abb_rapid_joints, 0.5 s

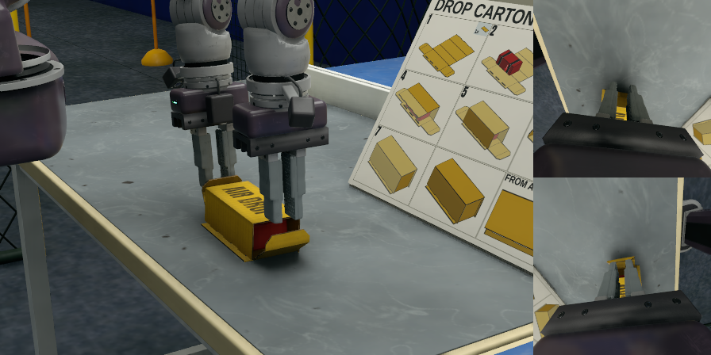R joints -10 55 -12 133 -6 4 -71, 376 -134 72, 0 -1 -100, -100 6 0, 15. L joints -15 42 22 107 41 10 -118, 390 75 50, 0 -11 -99, 100 -4 0, 21. Torso joints 777. Base. Camera -74 -965 416, 44 84 -31, 88 -47 -3
T_ROB_R: MoveAbsJ [-10.3,55.2,-12.2,132.8,-6.0,3.9,-70.6], vmax, fine, tool0;
T_ROB_R: g_MoveTo 14.6;
T_ROB_L: MoveAbsJ [-15.0,42.2,22.4,106.6,41.2,9.6,-118.2], vmax, fine, tool0;
T_ROB_L: g_MoveTo 20.6;
Set_torso [777.1];
Set_base [0.0,0.0,0.0];

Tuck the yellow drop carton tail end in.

T_ROB_R: MoveAbsJ [-14.1,54.7,-12.6,131.2,0.4,6.9,-73.1], vmax, fine, tool0;
T_ROB_R: g_MoveTo 10.6;
T_ROB_L: MoveAbsJ [-5.5,35.0,42.2,92.9,67.5,22.1,-153.0], vmax, fine, tool0;
T_ROB_L: g_MoveTo 23.6;
Set_torso [778.1];
Set_base [0.0,-0.1,0.0];
